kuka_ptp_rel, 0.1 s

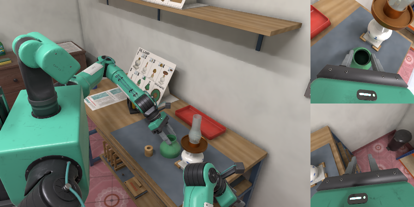R joints 47 45 -42 127 -146 93 52, 598 -221 168, 70 4 -71, 5 -100 0, 37. L joints 83 67 -99 134 49 -47 -136, 508 195 95, 53 -40 -75, -60 -80 0, 54. Torso joints 580. Camera 220 -636 821, 21 83 -52, 97 -24 1

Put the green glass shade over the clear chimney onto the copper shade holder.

L: PTP_REL {A1 0.29, A2 -0.12, A3 0.12, A4 -0.05, A5 0.52, A6 -0.18, A7 -0.12}
L: GRIP(46.9)
